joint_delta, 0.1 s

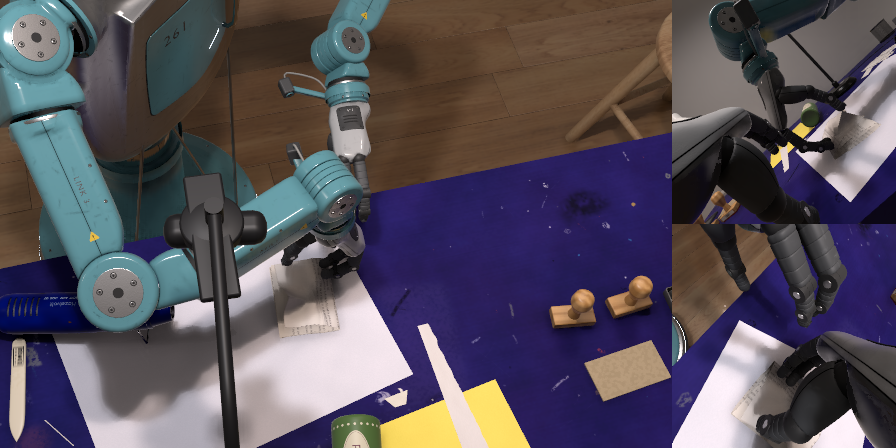R joints 66 35 -66 107 59 -96 24, 443 -156 795, -39 -36 -85, 67 53 -53, 50, tips 15 15 124, 21 79 125, 4 79 125. L joints 54 35 -83 119 -12 -36 63, 446 -45 813, 37 -44 -82, -53 63 -57, 79, tips 15 0 124, 21 -94 126, 4 -93 125. Torso joints 227. Camera 720 -727 2065, -19 45 -88, 87 50 7

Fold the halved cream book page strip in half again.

R500507483499498520503500t500500500m500500500 L501500500502501498499501t500500500i500500500m500501500 T499
